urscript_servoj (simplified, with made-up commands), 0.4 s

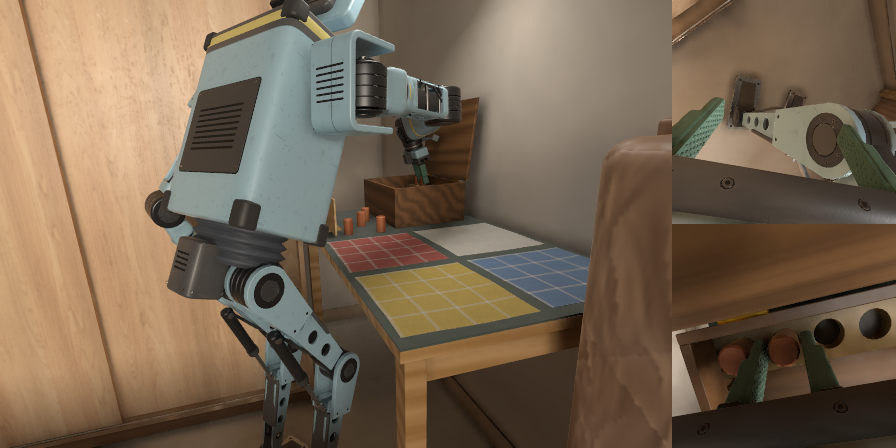R joints 110 8 -95 61 -108 83 -90, 645 -79 893, 23 -17 -96, -58 -82 0, 32. L joints -17 13 -4 83 -120 34 -28, 93 234 463, 24 -43 -87, 9 -88 46, 110. Torso joints 426. Base. Camera -558 -711 1073, 72 65 -24, 66 -75 -6
right: servoj([1.9202, 0.1442, -1.6537, 1.0673, -1.8850, 1.4487, -1.5628])
right: rq_move(180)
left: servoj([-0.2948, 0.2288, -0.0611, 1.4415, -2.0895, 0.5932, -0.4966])
left: rq_move(0)
set_torso([0.426])
set_base([0.000, 0.000, 0.0000])

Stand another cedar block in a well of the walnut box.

right: servoj([1.9570, 0.1543, -1.6371, 1.0849, -1.8634, 1.4848, -1.5691])
